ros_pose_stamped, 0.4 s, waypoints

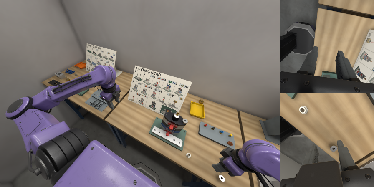R 347 -259 107, 0 1 -100, 83 -56 0, 46. L 336 334 200, 0 0 -100, 100 0 0, 42. Base. Camera 120 39 651, 59 33 -73, 49 -87 0
right_pose: {position: {x: 0.3470, y: -0.2594, z: 0.1069}, orientation: {x: -0.883, y: -0.470, z: -0.004, w: 0.004}}
right_gripper: {position: 0.0458}
left_pose: {position: {x: 0.3356, y: 0.3344, z: 0.2003}, orientation: {x: 0.706, y: 0.708, z: -0.001, w: 0.001}}
left_gripper: {position: 0.0419}
base: {forward: 0.0000, left: 0.0000, turn_left: 0.000}

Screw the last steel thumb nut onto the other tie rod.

right_pose: {position: {x: 0.3224, y: -0.3144, z: 0.0451}, orientation: {x: -0.737, y: -0.676, z: 0.001, w: 0.001}}
left_pose: {position: {x: 0.3354, y: 0.3346, z: 0.2003}, orientation: {x: 0.706, y: 0.708, z: 0.000, w: 0.000}}
